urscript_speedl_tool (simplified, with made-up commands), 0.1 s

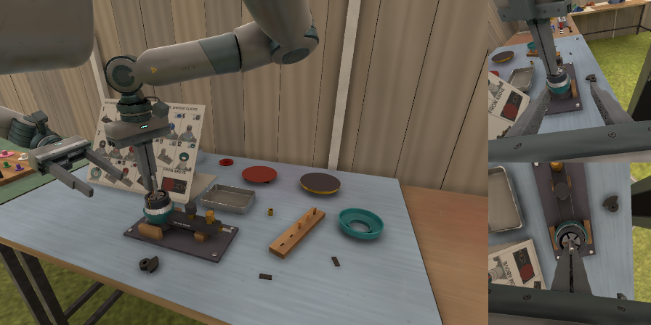R -236 309 551, 1 100 0, -65 1 -76, 2. L -351 301 553, 84 40 -36, -39 -1 -92, 78. Base. Camera 431, -1 42 91, 100 2 0

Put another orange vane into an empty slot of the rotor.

right: speedl(in_tool([0.000, 0.000, 0.009, 0.00, 0.00, 0.00]), a=5)
right: rq_move(249)
left: speedl(in_tool([0.000, 0.000, 0.000, 0.00, 0.00, 0.00]), a=5)
left: rq_move(100)
set_base([0.000, 0.000, 0.00])
